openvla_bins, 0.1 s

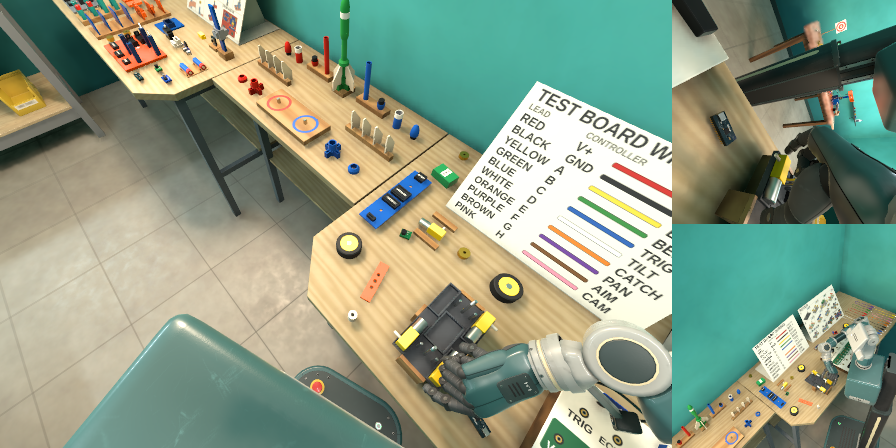R 183 236 476, -34 10 93, -76 56 -34, 53, tips 15 0 124, 15 93 125, 6 43 70, -10 40 61, -22 40 55. Base. Head 28 58. Camera 1354, 0 -53 -85

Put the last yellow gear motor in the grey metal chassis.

128 128 128 128 128 128 143 128 128 128 128 128 128 128 128 128 128 128 129 128 128 128 128 128 128 128 128
